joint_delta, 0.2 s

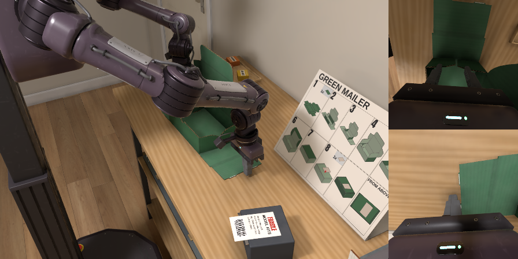R joints 55 36 -85 60 -60 -18 103, 520 -272 20, 4 -3 -100, -9 100 -3, 0. L joints 57 29 -83 78 -75 -25 50, 466 129 78, -2 0 -100, 99 11 -2, 55. Torso joints 928. Base. Camera 68 -1075 860, 27 76 -59, 92 -38 -6

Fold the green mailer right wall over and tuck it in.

R497492498488506502494501 L493499494494516493492499
